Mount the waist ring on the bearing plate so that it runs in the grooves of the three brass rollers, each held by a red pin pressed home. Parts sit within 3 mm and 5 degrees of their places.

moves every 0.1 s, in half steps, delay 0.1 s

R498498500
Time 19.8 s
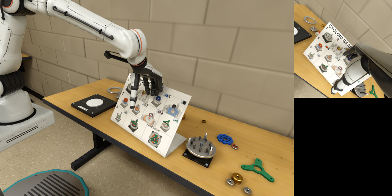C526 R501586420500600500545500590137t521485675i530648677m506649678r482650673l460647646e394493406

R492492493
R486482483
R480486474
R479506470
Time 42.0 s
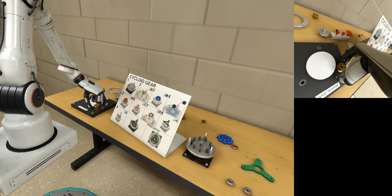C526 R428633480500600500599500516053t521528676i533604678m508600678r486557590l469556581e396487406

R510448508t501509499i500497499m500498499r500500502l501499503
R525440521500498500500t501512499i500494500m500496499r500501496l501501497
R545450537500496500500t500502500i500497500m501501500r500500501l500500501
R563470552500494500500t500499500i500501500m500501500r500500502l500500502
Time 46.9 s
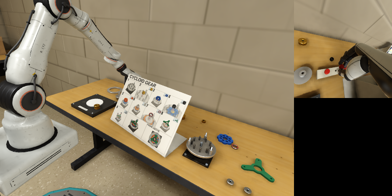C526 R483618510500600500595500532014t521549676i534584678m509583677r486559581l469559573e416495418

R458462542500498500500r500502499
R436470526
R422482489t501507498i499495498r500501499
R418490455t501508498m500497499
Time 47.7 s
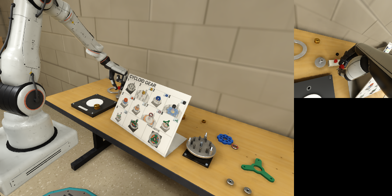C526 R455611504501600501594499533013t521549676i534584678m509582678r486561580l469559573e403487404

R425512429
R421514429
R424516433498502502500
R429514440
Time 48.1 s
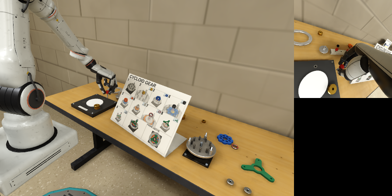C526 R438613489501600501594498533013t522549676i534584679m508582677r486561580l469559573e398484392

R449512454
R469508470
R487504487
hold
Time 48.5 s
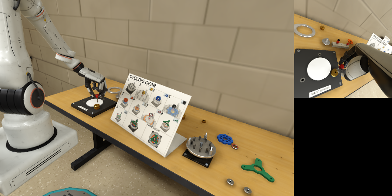C526 R428615481501600501595498532013t522549676i534584679m508582677r486561580l469559573e396483388

Rt501507498m501499499
R502500500498500502500t501505498i499495498
hold
R502498498
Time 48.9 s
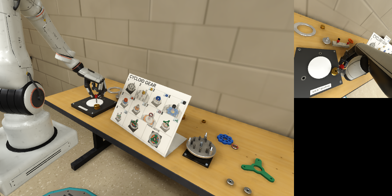C526 R428616481500600500595500532013t521548676i534584678m509582677r486561580l469559573e396483388

Rt501506499
R502504498
R501516496
R501522496
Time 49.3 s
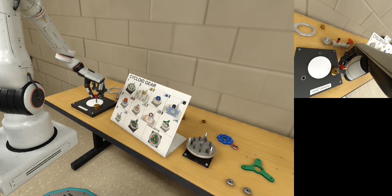C526 R428616481500600500595500532013t521548676i534583678m509582677r486561580l469559573e396483389

R502516498
R502512498
R500512498
R500508498
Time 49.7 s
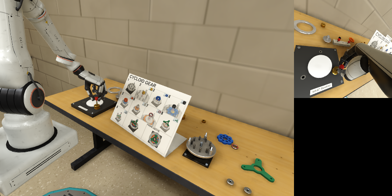C526 R428620480500600500595500532013t521548677i534583678m509582677r486561580l469559573e396483391

hold
R502500498
hold
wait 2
R500504500
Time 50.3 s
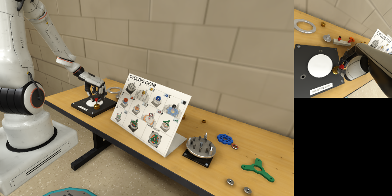C526 R428621480500600500595500532013t521548677i534583678m509582677r486561580l469559573e396484392

R498508500
R500512500
R500512498
hold
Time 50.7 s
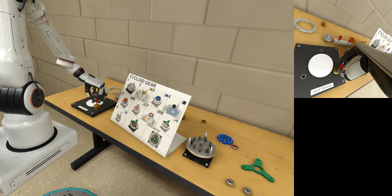C526 R428624481500600500595500532013t521548677i534583678m509582677r486561580l469559573e397484395

hold
Rt502508498
Rt502507498
R502500500t501505499i499497499m500499500
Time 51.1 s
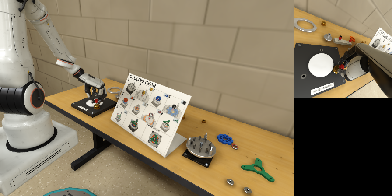C526 R428624480500600500595500532013t522548676i534584678m509582677r486561580l469559573e396484395

Rt500501500i500499500m500499500
Rt500499500i500501500m500501500
Rt500499500
Rt500498500i500502500m500502500
Rt500497500i500502500m500503500
Rt500494500i500506500m500507500r500499502l500499502
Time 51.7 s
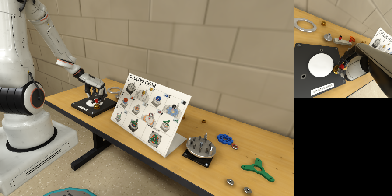C526 R428624481500600500595500532018t521546677i534586678m509584677r486561580l469559573e397484395

Ri500506500m500507500r500498506l500498505
Rr500498505l500498504
Rr500498509l501498507
R500496498m500501501l501499506
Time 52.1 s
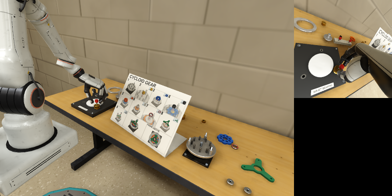C526 R428624481500600500595500532029t521541677i534592678m509591677r486559585l469557577e397484395

R500478498r500499506l501499506
R504460499r500500503
R520460506
R535476509
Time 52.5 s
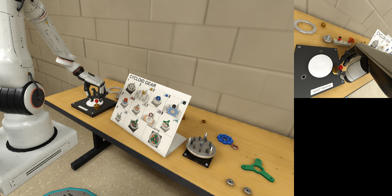C526 R428620481500600500595500532030t521541677i534592678m509592678r486557593l470555584e396483391

R532500507
R519516504
R507524503
R502522500
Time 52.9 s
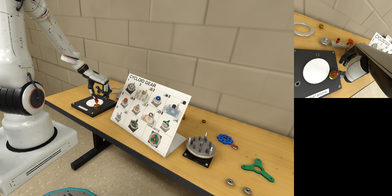C526 R434619482499600500595501532031t521540677i534592678m509592678r486557593l470555584e398484393

R501526496
R501532496t500502500
R502532498t500503500
R501528496
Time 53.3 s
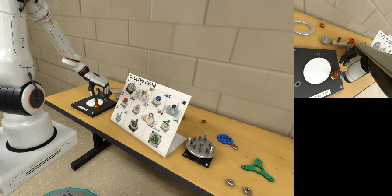C526 R434622483498600500595501532032t521539677i534592678m509592678r486557593l470555584e398484395

R501522494t501504500
hold
Rt502503500
hold
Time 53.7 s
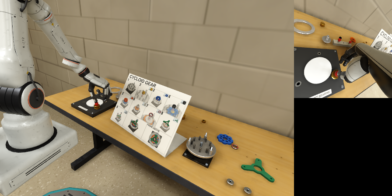C526 R433623483497600501595502533031t520540677i534592678m509592678r486557593l470555584e398484396

R503518495t502501500i499502500m500503500
R503496495t503494500i499508500m500508500
R506470501t503490500i500510500m500510500
R517448531501496494500t501491500i500507500
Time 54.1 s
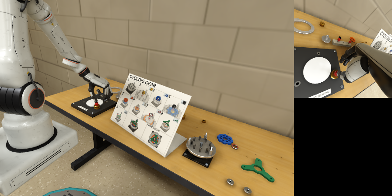C526 R434622482498600500595502532039t522537677i533597678m509598678r486557593l470555584e398484395

R530442561501490496500t499496500
R539462584500488498500
R545480592500486500500
R547492594500486500500t499500500
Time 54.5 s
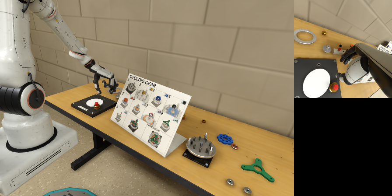C526 R442613499500600499592501540050t522531677i533602678m509602678r486557593l470555584e400486401

R548496596502486500500
R546502596504486499500
R548504598504486499500
R546508596504486499500
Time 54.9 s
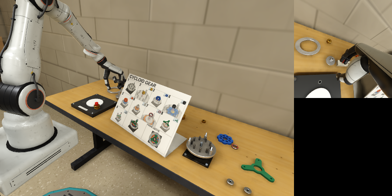C526 R453613520499600498587502550051t521531677i533602678m509603678r486557593l470555584e406492416

R545510594504486499500
R545514594503486497500
R547518594505486497500
R545522592506486499500
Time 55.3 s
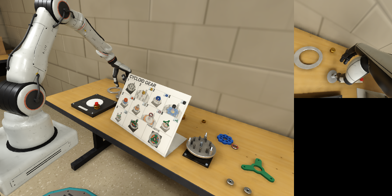C526 R463617541500600498581501559051t521531677i533602678m509603678r486557593l470555584e413503432

R545524592504488499500
R545528591504488499500
R544532589506488499500
R536528570506490499500
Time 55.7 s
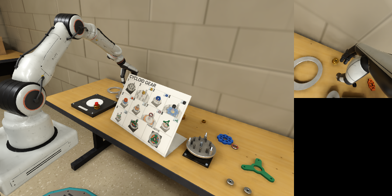C526 R471623558499600497575502566051t521531677i533602678m509603678r486557593l470555584e418515442

R526520552506492499500
R514508526
hold
hold
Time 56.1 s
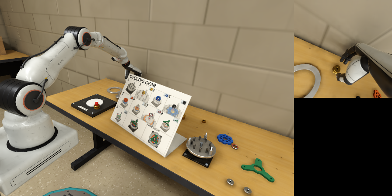C526 R476627568500600499572501569051t521531677i533602678m509603678r486557593l470555584e422528450

hold
hold
hold
R502514500t500503500i500498500m500498500
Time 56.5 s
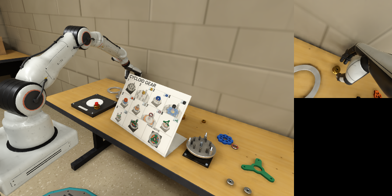C526 R476627568500600500572500569051t521531677i533602678m509603678r486557593l470555584e422527450

R502532500t500507499i500496499m500496499r500500498l501500498
R502544500t500501500i500499500m500499500r500500501l500500501
R502542500l500500501
R502532498
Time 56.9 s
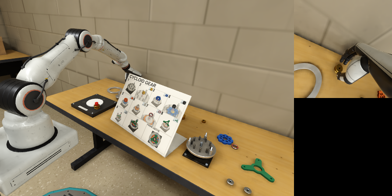C526 R477634568500600500572500569045t521534676i533600678m509600678r486557593l470555584e423531451

R502524498
R500510498
hold
R500498498
